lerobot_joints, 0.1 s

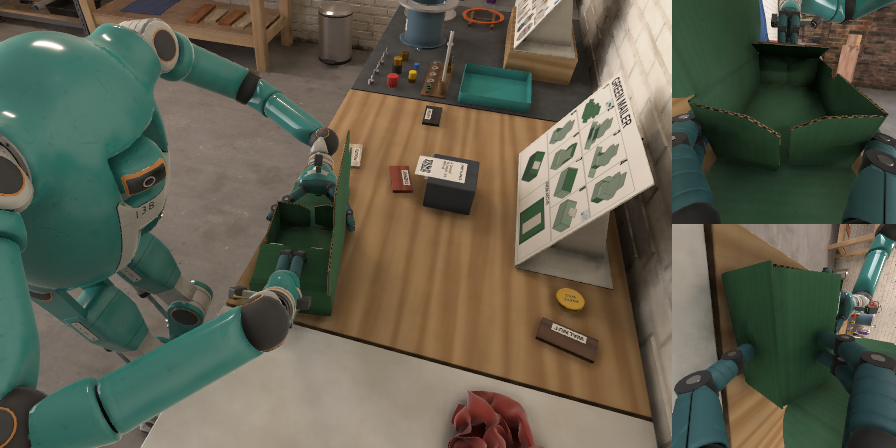R joints 55 62 -37 104 112 -62 -60, 458 -108 72, -6 78 -62, -5 62 79, 69, tips 0 -42 146, 12 44 146, -12 44 147. L joints 34 54 -30 101 128 -48 6, 440 90 37, 10 -97 -22, -100 -10 0, 126, tips 0 90 136, 12 -86 139, -12 -86 139. Torso joints 431. Base. Camera 631 -620 742, -14 71 -70, 98 20 1
{"right_j1.pos": 55.1, "right_j2.pos": 62.4, "right_j3.pos": -37.0, "right_j4.pos": 103.9, "right_j5.pos": 111.9, "right_j6.pos": -62.1, "right_j7.pos": -59.6, "right_grip.pos": 55, "right_thumb_x.pos": 0.0, "right_thumb_y.pos": -42.4, "right_thumb_z.pos": 145.5, "right_index_x.pos": 11.5, "right_index_y.pos": 44.0, "right_index_z.pos": 146.5, "right_middle_x.pos": -11.5, "right_middle_y.pos": 44.1, "right_middle_z.pos": 146.6, "left_j1.pos": 34.3, "left_j2.pos": 53.6, "left_j3.pos": -29.6, "left_j4.pos": 101.3, "left_j5.pos": 128.4, "left_j6.pos": -48.0, "left_j7.pos": 6.3, "left_grip.pos": 100, "left_thumb_x.pos": 0.0, "left_thumb_y.pos": 89.9, "left_thumb_z.pos": 136.0, "left_index_x.pos": 11.5, "left_index_y.pos": -86.2, "left_index_z.pos": 138.9, "left_middle_x.pos": -11.5, "left_middle_y.pos": -86.4, "left_middle_z.pos": 138.7, "t1.pos": 431.1, "forward.pos": 0.0, "left.pos": 0.0, "turn_left.pos": 0.0}

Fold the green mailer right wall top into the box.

{"right_j1.pos": 58.9, "right_j2.pos": 62.6, "right_j3.pos": -40.4, "right_j4.pos": 105.7, "right_j5.pos": 106.5, "right_j6.pos": -63.1, "right_j7.pos": -53.6, "right_grip.pos": 34, "right_thumb_x.pos": 0.0, "right_thumb_y.pos": -27.9, "right_thumb_z.pos": 143.4, "right_index_x.pos": 11.5, "right_index_y.pos": 31.8, "right_index_z.pos": 145.4, "right_middle_x.pos": -11.5, "right_middle_y.pos": 31.8, "right_middle_z.pos": 145.2, "left_j1.pos": 34.3, "left_j2.pos": 53.6, "left_j3.pos": -29.6, "left_j4.pos": 101.4, "left_j5.pos": 128.4, "left_j6.pos": -47.9, "left_j7.pos": 6.4, "left_grip.pos": 100, "left_thumb_x.pos": 0.0, "left_thumb_y.pos": 92.7, "left_thumb_z.pos": 134.0, "left_index_x.pos": 11.5, "left_index_y.pos": -89.2, "left_index_z.pos": 136.8, "left_middle_x.pos": -11.5, "left_middle_y.pos": -89.6, "left_middle_z.pos": 136.5, "t1.pos": 431.1, "forward.pos": 0.0, "left.pos": 0.0, "turn_left.pos": 0.0}
